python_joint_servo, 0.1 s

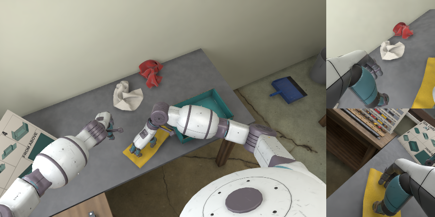R joints 58 30 -51 96 71 -72 -48, 625 -8 761, 1 -1 -100, -4 100 -1, 53, tips 21 22 153, 30 95 155, 6 95 154. L joints 107 43 -108 102 48 -44 65, 758 101 862, -2 -8 -100, -96 29 0, 56, tips 21 -20 153, 30 -96 154, 6 -96 154. Torso joints 482. Base. Camera 112 144 2007, 46 -24 -85, -51 -86 -4
right.servo_j([1.016, 0.517, -0.883, 1.677, 1.247, -1.255, -0.840])
right.gripper.move(0.053)
right.move_thumb(0.021, 0.022, 0.153)
right.move_index(0.030, 0.095, 0.155)
right.move_middle(0.006, 0.095, 0.154)
left.servo_j([1.875, 0.753, -1.893, 1.781, 0.838, -0.761, 1.136])
left.gripper.move(0.056)
left.move_thumb(0.021, -0.020, 0.153)
left.move_index(0.030, -0.096, 0.154)
left.move_middle(0.006, -0.096, 0.154)
torso.move(0.482)
base.move(0.000, 0.000, 0.000)

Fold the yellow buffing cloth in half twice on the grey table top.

right.servo_j([1.041, 0.507, -0.901, 1.642, 1.300, -1.304, -0.942])
right.move_index(0.030, 0.096, 0.155)
left.servo_j([1.875, 0.753, -1.893, 1.780, 0.839, -0.760, 1.135])
